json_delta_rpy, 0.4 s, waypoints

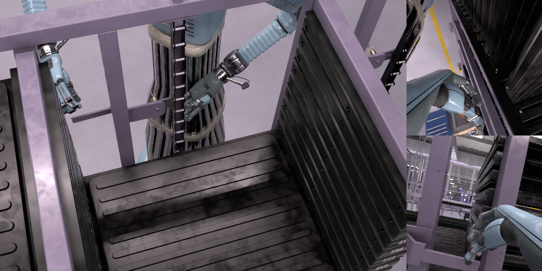R 455 -126 1215, 0 60 -80, 78 50 37, 25, tips 16 68 126, 25 110 127, 6 110 127, -11 111 122, -27 114 106. L 215 121 1056, 86 -18 48, -42 31 85, 27, tips 16 -67 126, 25 -111 128, 6 -111 128, -12 -112 123, -28 -114 106. Camera 1161 646 2614, -48 -23 -85, -48 88 3

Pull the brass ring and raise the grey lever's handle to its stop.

{"right": {"position": {"x": 0.1, "y": -0.2, "z": -0.2}, "grip": 0.23, "thumb": {"thumb_x": 0.1, "thumb_y": -0.3, "thumb_z": -0.1}, "index": {"index_x": 0.0, "index_y": 0.3, "index_z": -0.1}, "middle": {"middle_x": 0.0, "middle_y": -0.1, "middle_z": 0.0}, "ring": {"ring_x": 0.0, "ring_y": 0.6, "ring_z": 0.0}, "little": {"little_x": 0.1, "little_y": 0.2, "little_z": 0.0}}, "left": {"position": {"x": 31.2, "y": -62.4, "z": 75.0}, "rotation": {"roll": -9.1, "pitch": -16.2, "yaw": -8.9}, "grip": 0.24, "thumb": {"thumb_x": -0.1, "thumb_y": -0.3, "thumb_z": -0.1}, "index": {"index_x": 0.0, "index_y": -0.2, "index_z": -0.2}, "middle": {"middle_x": 0.0, "middle_y": 0.0, "middle_z": -0.1}, "ring": {"ring_x": 0.0, "ring_y": 0.2, "ring_z": 0.0}, "little": {"little_x": 0.0, "little_y": -0.1, "little_z": 0.0}}}
